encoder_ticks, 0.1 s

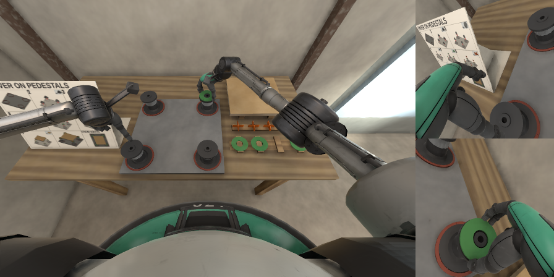R joints 65 3 -54 37 60 -50 -23, 658 3 95, 1 0 -100, 71 71 0, 73, tips 15 2 125, 24 90 125, 6 90 125, -10 43 56, -22 42 51. L joints 64 78 -78 136 39 -95 109, 382 312 176, 0 0 -100, -64 -77 0, 96, tips 15 12 123, 24 -104 125, 6 -106 125, -10 -40 66, -22 -40 59. Torso joints 314. Base. Head 0 55. Camera 96 0 577, 53 0 -85, 0 -100 0
2789,2077,1431,2470,2735,1475,1783,73,15,2,125,24,90,125,6,90,125,-10,43,56,-22,42,51,2777,2938,1161,3592,2488,970,3286,96,15,12,123,24,-104,125,6,-106,125,-10,-40,66,-22,-40,59,314,0,0,2048,2048,2673

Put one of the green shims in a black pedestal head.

2790,2075,1430,2465,2734,1475,1781,71,15,2,125,24,90,125,6,90,125,-11,42,56,-21,42,51,2778,2937,1161,3591,2488,970,3286,96,15,12,123,24,-106,124,6,-107,125,-10,-40,66,-22,-40,59,314,0,0,2048,2048,2673
